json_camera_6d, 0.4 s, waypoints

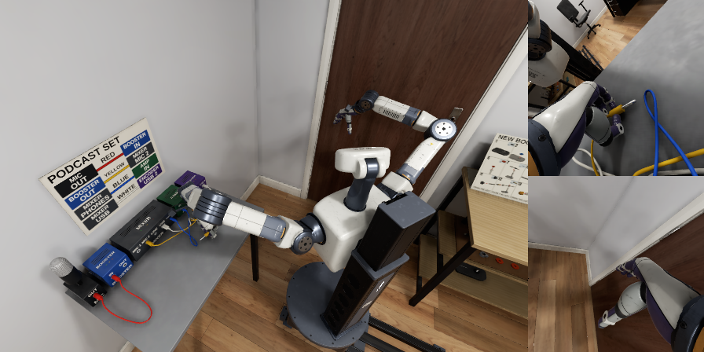R 426 -266 1336, 0 74 68, -45 -60 66, 96, tips 15 -12 123, 21 106 124, 4 106 125, -13 107 122, -28 104 102. L -246 262 1102, 0 73 68, -77 -43 46, 1, tips 17 -35 106, 18 -58 107, 7 -45 63, -10 -43 56, -22 -42 51. Base. Camera 939, 0 -74 -68
{"right": {"position": [0.426, -0.266, 1.336], "rotation": [-0.893, 0.304, -0.332, -0.451, -0.603, 0.658], "gripper": 0.096, "thumb": [0.015, -0.012, 0.123], "index": [0.021, 0.106, 0.124], "middle": [0.004, 0.106, 0.125], "ring": [-0.013, 0.107, 0.122], "little": [-0.028, 0.104, 0.102]}, "left": {"position": [-0.246, 0.262, 1.102], "rotation": [-0.633, 0.524, -0.570, -0.774, -0.432, 0.462], "gripper": 0.001, "thumb": [0.017, -0.035, 0.106], "index": [0.018, -0.058, 0.107], "middle": [0.007, -0.045, 0.063], "ring": [-0.010, -0.043, 0.056], "little": [-0.022, -0.042, 0.051]}, "base": [0.000, 0.000, 0.000]}

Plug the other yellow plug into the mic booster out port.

{"right": {"position": [0.426, -0.266, 1.336], "rotation": [-0.893, 0.304, -0.333, -0.451, -0.603, 0.658], "gripper": 0.096, "thumb": [0.015, -0.012, 0.123], "index": [0.021, 0.106, 0.124], "middle": [0.004, 0.106, 0.125], "ring": [-0.013, 0.107, 0.122], "little": [-0.028, 0.104, 0.102]}, "left": {"position": [-0.251, 0.254, 1.082], "rotation": [-0.633, 0.525, -0.569, -0.774, -0.423, 0.471], "gripper": 0.000, "thumb": [0.019, -0.050, 0.097], "index": [0.022, -0.042, 0.098], "middle": [0.007, -0.045, 0.063], "ring": [-0.010, -0.044, 0.055], "little": [-0.022, -0.042, 0.051]}, "base": [0.000, 0.000, 0.000]}
